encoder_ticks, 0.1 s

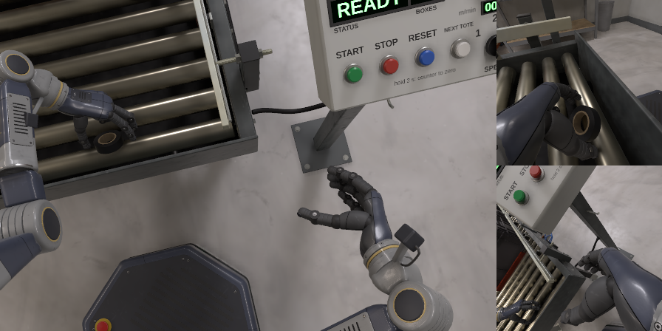R joints -11 23 32 100 40 -101 38, 489 -112 336, -10 91 -40, 88 -11 -47, 86, tips 15 -4 124, 21 97 126, 4 97 125, -12 98 122, -28 98 106. L joints 38 27 8 54 36 -106 -77, 384 328 104, -36 -36 -86, -71 71 0, 86, tips 15 4 124, 24 -98 125, 6 -97 125, -10 -40 66, -22 -39 60. Torso joints 500. Camera 369 -58 1107, 12 9 -99, 52 -85 -1
1925,2304,2411,3189,2507,900,2477,86,15,-4,124,21,97,126,4,97,125,-12,98,122,-28,98,106,2483,2352,2136,2662,2453,839,1177,86,15,4,124,24,-98,125,6,-97,125,-10,-40,66,-22,-39,60,500

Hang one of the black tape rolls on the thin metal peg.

1925,2304,2411,3189,2507,899,2477,86,15,-4,124,21,98,125,4,97,125,-12,98,122,-28,98,106,2483,2351,2137,2664,2453,838,1177,80,15,-1,124,24,-94,125,6,-93,125,-10,-40,66,-21,-39,60,500
